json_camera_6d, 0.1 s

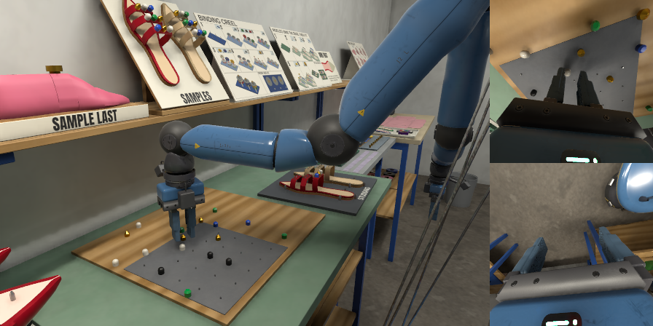R 746 193 1332, 0 96 28, -53 24 -81, 94. L -142 161 781, 1 96 29, 87 -15 47, 25. Base. Camera 1243, 0 -96 -28
{"right": {"position": [0.746, 0.193, 1.332], "rotation": [0.847, 0.146, -0.511, -0.532, 0.241, -0.812], "gripper": 0.094}, "left": {"position": [-0.142, 0.161, 0.781], "rotation": [-0.491, -0.246, 0.836, 0.871, -0.147, 0.469], "gripper": 0.025}, "base": [0.000, 0.000, 0.000]}

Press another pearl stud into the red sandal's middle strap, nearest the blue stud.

{"right": {"position": [0.747, 0.193, 1.332], "rotation": [0.847, 0.146, -0.511, -0.532, 0.240, -0.812], "gripper": 0.094}, "left": {"position": [-0.145, 0.165, 0.778], "rotation": [-0.496, -0.240, 0.835, 0.868, -0.142, 0.475], "gripper": 0.025}, "base": [0.000, 0.000, 0.000]}
